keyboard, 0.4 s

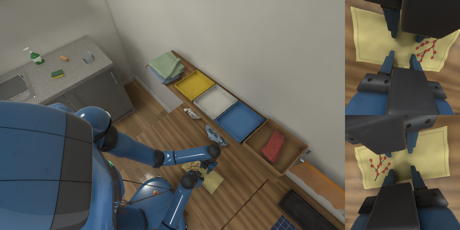R 68 1119 248, 30 90 31, 72 0 -69, 45. L 112 1121 294, -16 97 -17, -72 0 69, 45. Base. Camera 1138, -7 84 54, 100 9 0

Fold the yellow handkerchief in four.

R> f3 x7 L> f1 x6
